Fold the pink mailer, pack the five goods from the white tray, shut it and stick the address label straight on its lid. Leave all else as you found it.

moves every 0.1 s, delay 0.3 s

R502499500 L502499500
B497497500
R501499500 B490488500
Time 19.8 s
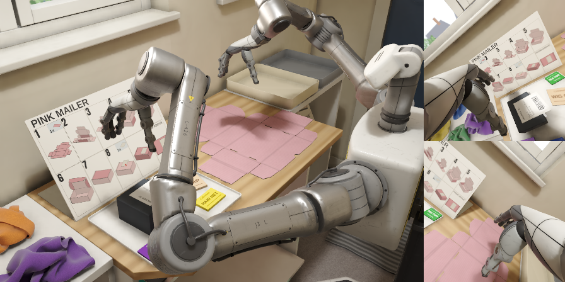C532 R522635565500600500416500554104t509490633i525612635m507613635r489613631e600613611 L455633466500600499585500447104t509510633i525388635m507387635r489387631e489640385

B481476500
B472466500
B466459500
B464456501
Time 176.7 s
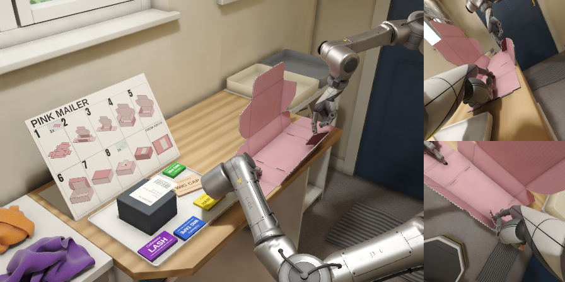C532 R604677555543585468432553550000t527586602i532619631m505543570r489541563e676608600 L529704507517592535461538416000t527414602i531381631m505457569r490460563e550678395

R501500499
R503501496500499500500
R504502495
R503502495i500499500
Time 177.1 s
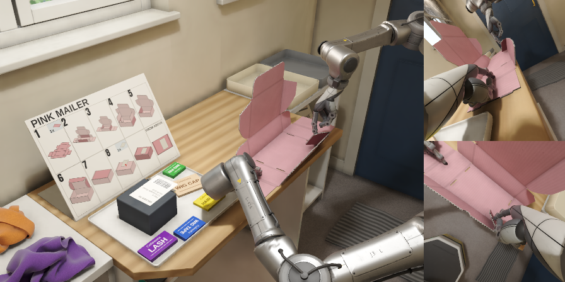C532 R605677555543585468432553550000t527586602i532619631m505543570r489541563e676608600 L529704507517592535461538416000t527414602i531381631m505457569r490460563e550678395

R501501496
Li498524505
R500500499
hold
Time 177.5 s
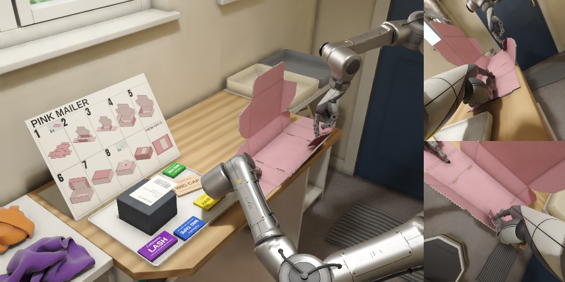C532 R606678553543585469431553549000t527586602i531619631m505543570r489541563e676608600 L529704506517592535461538416000t527414602i531381631m505457569r490460563e550678395

hold
Li498524506
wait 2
R498498507497500501500
R496496515495500503500
R498497522495500505500 Lt500501500
R502500526496500507500
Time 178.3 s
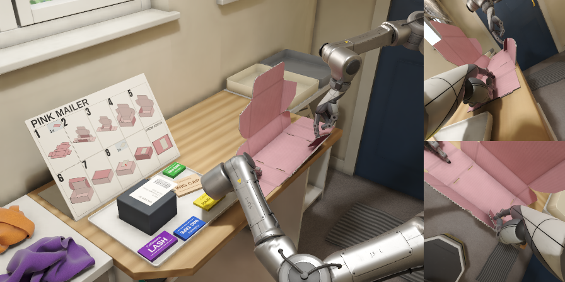C532 R605678553543585468431553549000t527586602i531618631m505543570r489541563e677608600 L529704507517592535461538416000t527414602i531381631m505457569r490460563e550678395

R507504528495501511500
R512508527493502514500i500501500
R515509522493502514500 Li497525505
R515509519493502513500e544513505 Lt500500501
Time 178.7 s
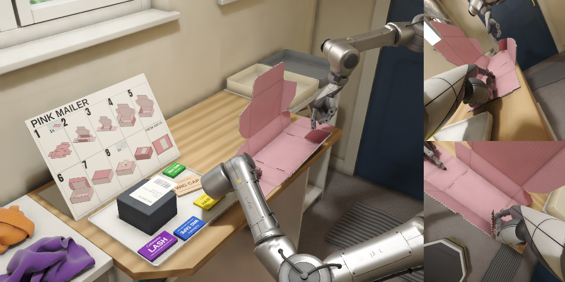C532 R605677563535586462427550546000t527586602i531618631m505543570r489541563e688613605 L529704507517592535461539416000t527415601i531381631m505457569r490460563e550678395

R508508521492502513500
R501507526490502512500 Li498524505
R498506529489502511500
R498506530489502511500
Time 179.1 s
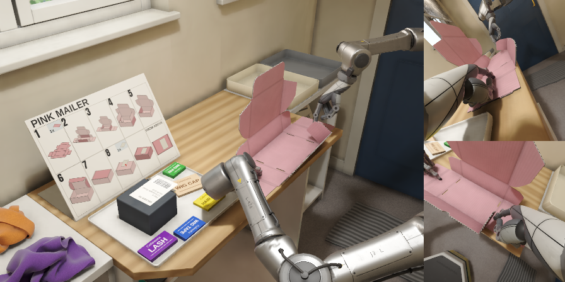C532 R609681572517586452419539543000t527586602i531619631m505543570r489541563e707619608 L529704507517592535461539416000t527415602i531382631m505457569r490460563e550678395

R498507530489502512500
R497508531489502512500
R491509532488501511500
R485509532488501509500e493538507
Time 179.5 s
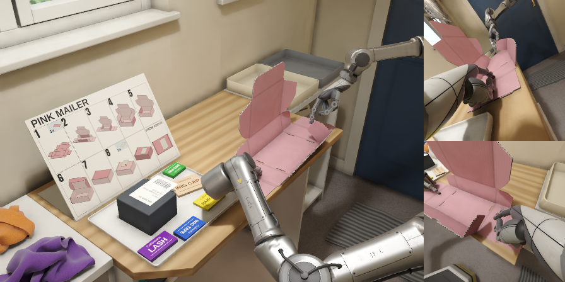C532 R608683584502579439414532539000t527586602i531619631m505543570r489541563e717628609 L529704507517592535461538416000t527415602i531382631m505457569r490460563e550678395

R481509530489500508500e486557508 Li498523506
R479509529490501508500e480569504
R475510521492501506500e472561501
R469508510494501504500e466543498
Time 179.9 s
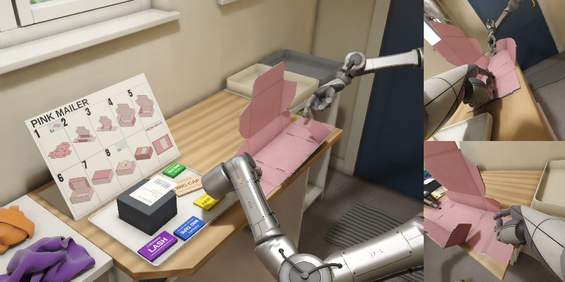C532 R602686599489566425409524534000t527586602i531619631m505543570r489541563e715644612 L529704507516592535461538416000t527415602i531382631m505457569r490460563e551677395

R467507493497500502500
R472505481
R488501482500500500500
R505497489
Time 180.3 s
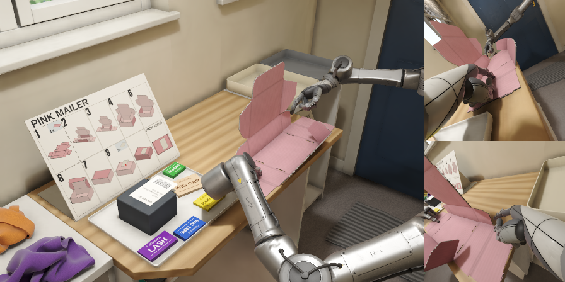C532 R591689605484558420408522533000t527586602i531619631m505543570r489541563e703663611 L529704507517592535461538416000t527415602i531382631m505457569r490460563e551678395

R516495489503500498500 Li498524505
R518493484506500496500
R514492480508500494500
R510492478509500493500 Li498522505
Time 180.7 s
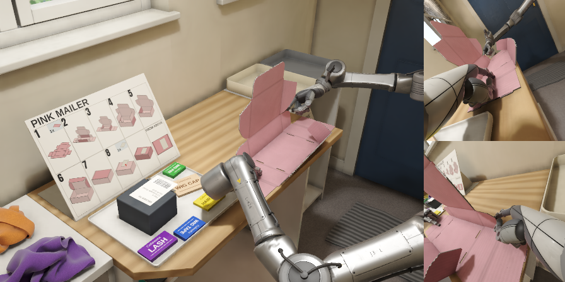C532 R589690599485558420408522533000t527586602i531619631m505543570r489541563e705662611 L529704507517592535461539417000t527415602i531381631m505457569r490460563e551678395

R504492477509499492500
R499492477509499492500
R495490479510498490500i500498500
R492487481511497488500
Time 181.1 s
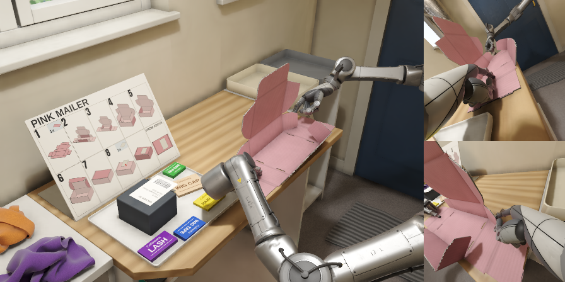C532 R595687591490568428410525537000t527586602i531620631m505543570r489541563e709652612 L529704507517592535461539416000t527415602i531382631m505457569r490460563e551678395

R488486482513497487500
R486488483514498488500i501499500
R487492486513500493500
R489497489512501497500i502498501 Li497522505
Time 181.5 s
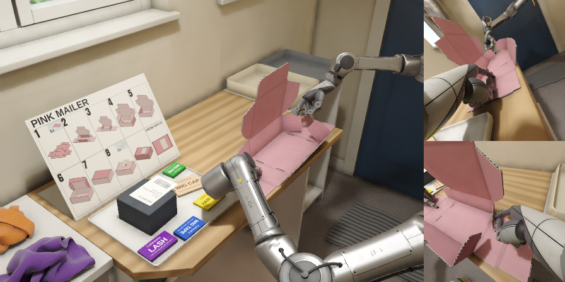C532 R593683582505581441415534540000t527586602i530618631m505543570r489541563e698642612 L529704507517592535461538416000t527415602i531382631m505457569r490460563e551678395

R491499490511501499500
R490499490511501499500
R488501489514502499500i502501500
R485503488517502500500i502502499 Li498522505
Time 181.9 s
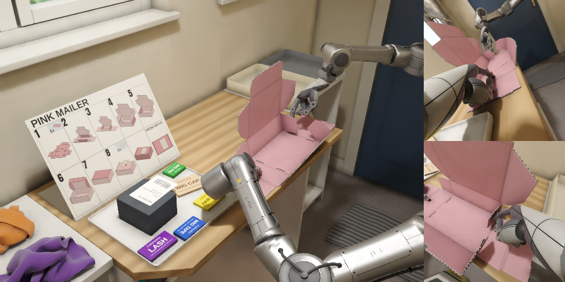C532 R589682578510589455418533546000t527586602i530617631m505543570r489541563e688636610 L529704507517592535461538416000t527415602i531382631m505457569r490460563e551678395

R484505489516501502500i501503499
R485507491514501504500i501503499
R488508495511501504500
R490507497509500503500i500502499
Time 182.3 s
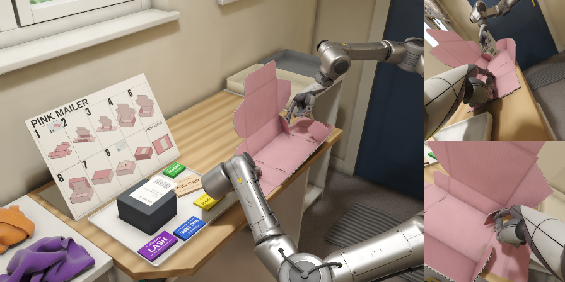C532 R582683574508597476419520555000t527586602i532617631m505543570r489541563e679631608 L529704507517592535461538416000t527414602i531381631m505457569r490460563e551678395

R492505498506500502500
R493504499504500501500
hold
hold
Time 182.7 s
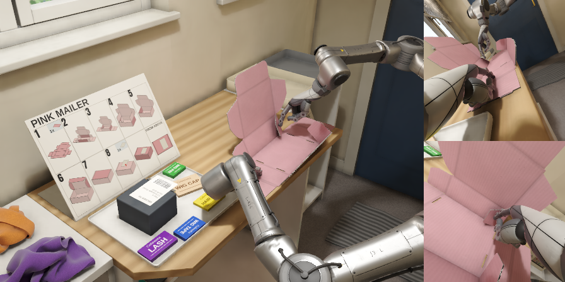C532 R578686573504599489419510558000t527586602i532619631m505543570r489541563e673630606 L529704507517592535461538416000t527414602i531381631m505457569r490460563e551678395

hold
Ri500501500
hold
Lt500501500
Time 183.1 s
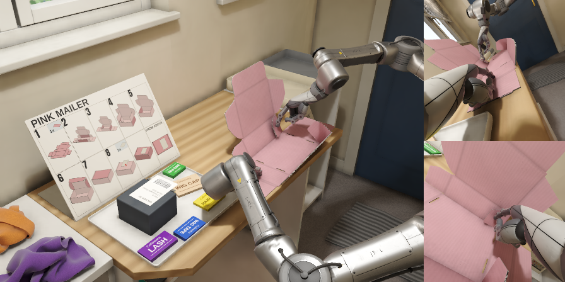C532 R577686573503600491419508558000t527586602i531619631m505543570r489541563e672630605 L529704507517592535461538416000t527414602i531381631m505457569r490460563e551678395

Li498523506
Lt500501501
hold
Ri500501500
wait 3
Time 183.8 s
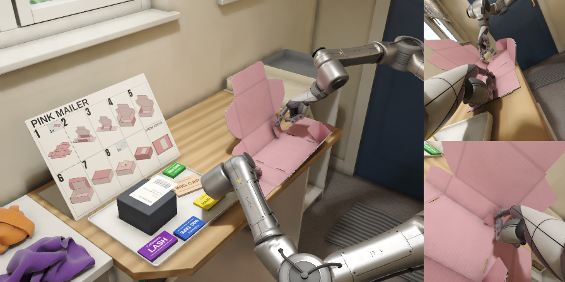C532 R577686573503600491419508558000t527586602i531619631m505543570r489541563e672630605 L529704507517592535461538416000t527415602i531381631m505457569r490460563e551678395

Ri500502499
hold
R504496499498500500500
R508491499497500499500i500501500
R511485499495500497500 L501511499
R512480497494500496500 Lt500501502i498524505
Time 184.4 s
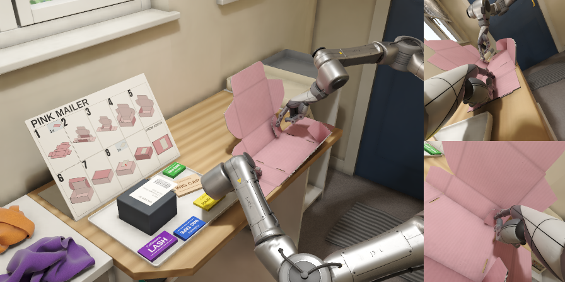C532 R577686573503600491419508558000t527586602i531620631m505543570r489541563e673630606 L529704507517592535461538416000t527415602i531381631m505457569r490460563e551678395

R511475495494499494500i501502499
R509473492493499492500i500499500 L501510499
R508477484493499490500i500498500e491488494 L500504497495500502500i498523505
R507483476493499490500 L499498496495499502500
